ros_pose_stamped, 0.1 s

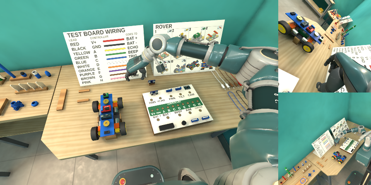R 546 -66 882, 11 0 -99, 2 100 0, 37, tips 15 11 124, 15 82 125, 6 43 74, -10 40 66, -22 39 59. Base. Head -10 54. Camera 125 -16 1353, 57 -9 -82, -17 -99 0
pose: {position: {x: 0.5458, y: -0.0659, z: 0.8817}, orientation: {x: 0.011, y: 0.998, z: -0.001, w: 0.056}}
gripper: {position: 0.0369}
thumb: {thumb_x: 0.0153, thumb_y: 0.0108, thumb_z: 0.1242}
index: {index_x: 0.0152, index_y: 0.0822, index_z: 0.1251}
middle: {middle_x: 0.0063, middle_y: 0.0432, middle_z: 0.0740}
ring: {ring_x: -0.0096, ring_y: 0.0405, ring_z: 0.0657}
little: {little_x: -0.0216, little_y: 0.0391, little_z: 0.0594}
base: {forward: 0.0000, left: 0.0000, turn_left: 0.000}
head: {pan: -0.167, tilt: 0.950}

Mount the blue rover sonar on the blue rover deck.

pose: {position: {x: 0.5693, y: -0.1205, z: 0.8619}, orientation: {x: 0.006, y: 1.000, z: 0.000, w: 0.025}}
gripper: {position: 0.0370}
thumb: {thumb_x: 0.0153, thumb_y: 0.0104, thumb_z: 0.1244}
index: {index_x: 0.0145, index_y: 0.0819, index_z: 0.1260}
middle: {middle_x: 0.0064, middle_y: 0.0432, middle_z: 0.0741}
ring: {ring_x: -0.0097, ring_y: 0.0404, ring_z: 0.0658}
little: {little_x: -0.0212, little_y: 0.0390, little_z: 0.0589}
base: {forward: 0.0001, left: 0.0000, turn_left: 0.000}
head: {pan: -0.169, tilt: 0.949}
